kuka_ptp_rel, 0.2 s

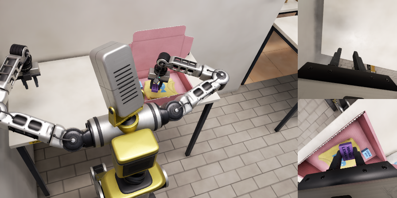R joints 124 77 -114 130 -77 88 -102, 326 -277 110, 4 8 -100, 44 89 9, 35. L joints 128 59 -111 91 -71 102 -150, 439 342 211, 0 0 -100, -1 -100 0, 36. Torso joints 305. Base. Camera -536 227 1196, 56 -31 -77, -38 -92 9

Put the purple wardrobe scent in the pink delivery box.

R: PTP_REL {A1 -2.45, A2 -3.15, A3 0.39, A4 1.12, A5 0.30, A6 -3.60, A7 -3.29}
R: GRIP(28.9)
L: PTP_REL {A1 -0.04, A2 -0.04, A3 -0.01, A4 -0.08, A5 0.00, A6 -0.02, A7 -0.04}
